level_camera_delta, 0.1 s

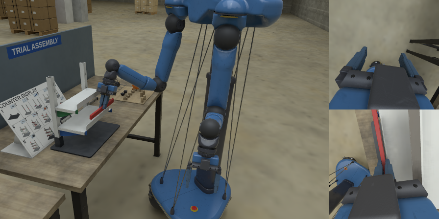R -306 602 1292, -21 92 -33, -96 -12 26, 9. L 169 676 773, -9 94 -33, -98 -3 18, 94. Base. Camera 1537, 2 42 91, 100 -4 0

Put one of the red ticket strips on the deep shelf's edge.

R487510486498500502491 L500500500 B500500500
